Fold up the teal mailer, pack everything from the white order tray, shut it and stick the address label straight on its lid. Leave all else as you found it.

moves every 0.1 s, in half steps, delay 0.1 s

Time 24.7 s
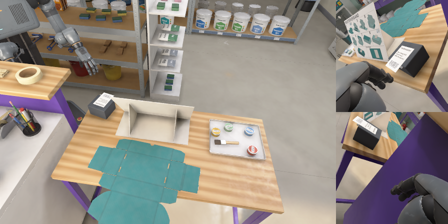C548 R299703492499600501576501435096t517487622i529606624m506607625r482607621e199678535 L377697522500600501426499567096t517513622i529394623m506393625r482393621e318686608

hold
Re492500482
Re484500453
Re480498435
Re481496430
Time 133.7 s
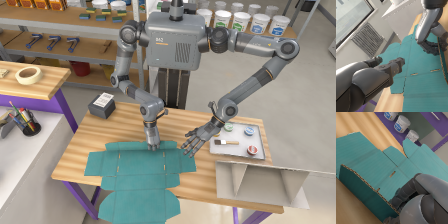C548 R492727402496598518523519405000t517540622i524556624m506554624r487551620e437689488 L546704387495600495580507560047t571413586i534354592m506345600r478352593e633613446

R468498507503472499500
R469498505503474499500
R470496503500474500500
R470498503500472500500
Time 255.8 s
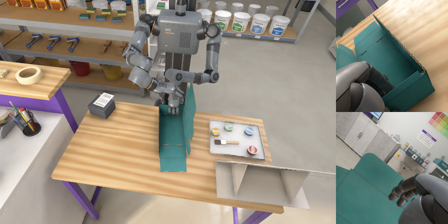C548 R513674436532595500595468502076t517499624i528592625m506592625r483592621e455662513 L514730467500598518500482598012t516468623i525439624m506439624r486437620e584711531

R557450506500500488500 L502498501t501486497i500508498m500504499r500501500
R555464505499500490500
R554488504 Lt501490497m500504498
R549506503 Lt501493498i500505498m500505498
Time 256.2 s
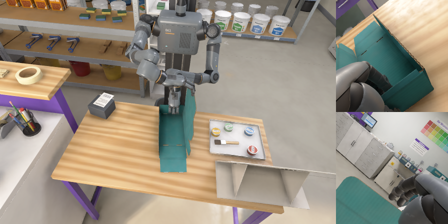C548 R526665437539592500592461502075t517501624i528592625m506593625r483593621e459659512 L515730467500598518500482598006t516463622i525441624m506440624r486438620e584712531

R534524501 Lt500497499i500504499
R518536501501500503500 Lt500499500i500502499m500503499
R506540501500500504500 Lt500501500i500501500
R502538501500500504500 Lm500501500r500499500
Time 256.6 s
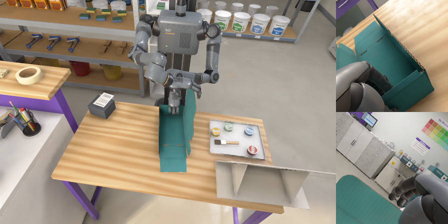C548 R532670437538593501593462502075t517501624i528592625m506593625r483593621e463661511 L515730467500598518500482598008t516465623i525441624m506441624r486438620e584712531

R500524500 Lt501500500
R500508500 Li500501500
Li501500500m500501500
Lt500499500r500499500
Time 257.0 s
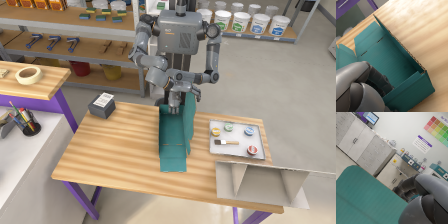C548 R533675437536593501593464502075t517501624i528592625m506593625r483593621e463663512 L515730467500598518500482598011t516468623i525440625m506440624r486437620e584712531

hold
Lt500499500m500501500
R495500501 Lr500499500
R481500500 Lt500499500
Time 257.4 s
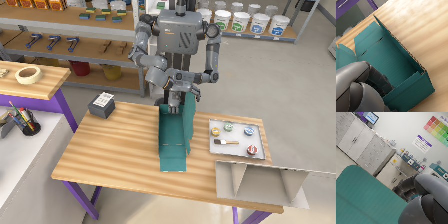C548 R532675437536593501593464502075t517501624i528592625m506593625r483593621e463663512 L515729467500598518500482598012t516468624i525440625m506440625r486437620e584712531

R470500499
R465500500 Lr500499500
R465500500
R465500500
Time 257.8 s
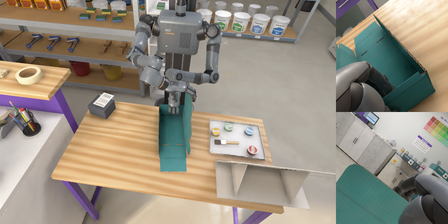C548 R526675437536593500593464502075t517501624i528593625m506593625r483593621e460664513 L515729467500598518500482598012t516468624i525440625m506440625r486436620e584712531

R467498501i500499500 Lr500499500
R467500501
R473500503
R486500501 Lr500499500
